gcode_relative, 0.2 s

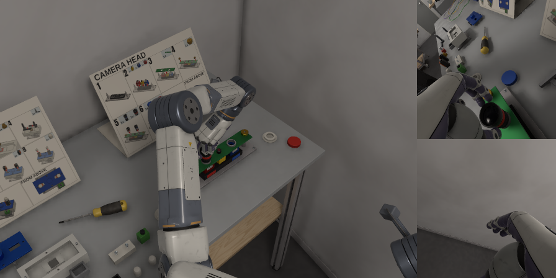R 520 42 274, 0 0 -100, 100 0 0, 96, tips 15 -12 123, 21 106 124, 4 106 125, -13 107 122, -28 104 102. L 251 665 113, -1 0 -100, 95 30 -1, 43, tips 15 -18 125, 24 -76 125, 6 -75 125, -10 -40 66, -21 -39 59. Base. Camera -17 -206 1097, 21 67 -72, 95 -30 0

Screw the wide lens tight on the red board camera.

T2 G91 G1 X-0.1 Y-0.2 Z0.7 A-0.1 B-0.4 C0.3 S43.0
